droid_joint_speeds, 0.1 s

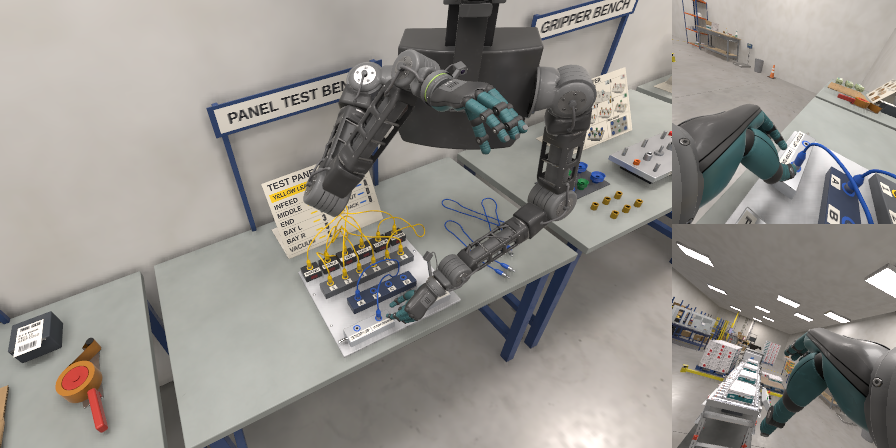R joints 59 12 -35 133 27 -82 47, 439 58 738, 47 60 -65, 63 28 72, 96, tips 15 -12 123, 21 106 124, 4 106 125, -13 107 122. L joints -1 12 -51 85 6 -14 62, 364 -129 90, -4 -76 -65, -99 10 -6, 14, tips 15 -26 125, 15 -68 126, 6 -42 72, -10 -40 66. Torso joints 567. Base. Camera 1067 -33 1109, -70 -24 -68, -25 97 -9

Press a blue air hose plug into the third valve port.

[0.00, 0.00, 0.00, 0.00, 0.01, 0.00, 0.00, 0.00, 0.000, 0.000, 0.000, 0.000, 0.000, 0.000, 0.000, 0.000, 0.000, 0.000, 0.000, 0.000, -0.20, 0.32, 0.08, 1.09, -0.26, -1.12, -0.15, 0.86, 0.000, 0.000, 0.000, 0.000, 0.000, 0.000, 0.000, 0.000, 0.000, 0.000, 0.000, 0.000, 0.000, 0.000, 0.000, 0.00]
